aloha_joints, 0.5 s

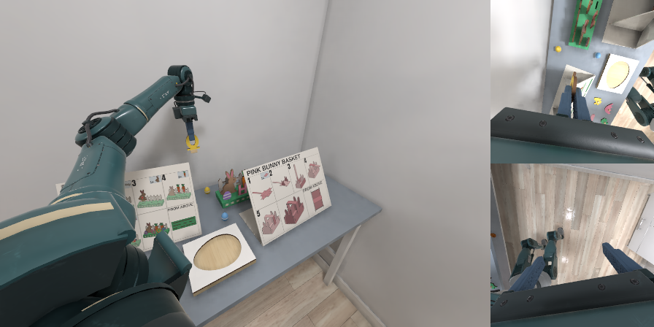R joints 26 127 -5 118 131 -95 19, 276 -395 418, 0 0 -100, 0 -100 0, 110. L joints 110 73 -85 58 -98 114 -37, 413 616 364, 0 0 -100, -36 -93 0, 6. Torso joints 439. Base. Head 41 30. Camera 99 60 592, 65 57 -50, 66 -75 0
[1.923, 1.271, -1.476, 1.010, -1.717, 1.990, -0.652, 0.05, 0.448, 2.213, -0.081, 2.051, 2.284, -1.653, 0.334, 1.00, 0.439, 0.000, 0.000, 0.000, 0.721, 0.521]

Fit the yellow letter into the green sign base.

[1.924, 1.276, -1.475, 1.013, -1.717, 1.990, -0.654, 0.00, 0.455, 2.216, -0.082, 2.056, 2.286, -1.654, 0.337, 1.00, 0.439, 0.086, -0.040, 0.000, 0.719, 0.521]
